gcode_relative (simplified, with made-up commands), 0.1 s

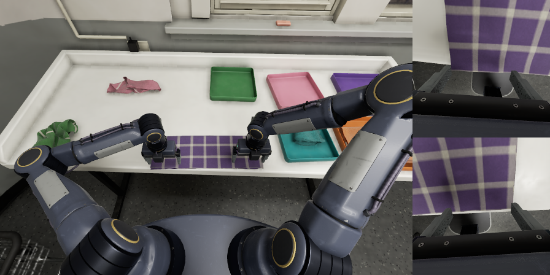R 404 -168 50, 0 0 -100, 0 -100 0, 108. L 396 167 49, 0 0 -100, 0 -100 0, 108. Base. Head 0 56. Camera 44 0 746, 56 0 -83, 0 -100 0

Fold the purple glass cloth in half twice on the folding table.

T1 G91 G1 X0.0 Y-0.1 Z0.9
T2 G91 G1 X0.2 Y0.3 Z0.5
